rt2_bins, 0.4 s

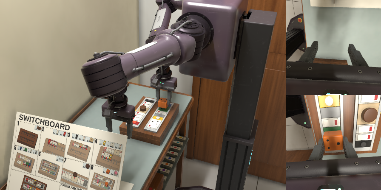R 252 -92 121, -2 -1 -100, 100 2 -2, 41. L 294 261 180, 0 0 -100, 100 2 0, 70. Base. Camera -171 1081 935, 35 -77 -53, -91 -40 -1

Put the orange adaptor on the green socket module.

0 127 128 123 128 128 128 184 128 128 128 128 128 128 93 128 128 128
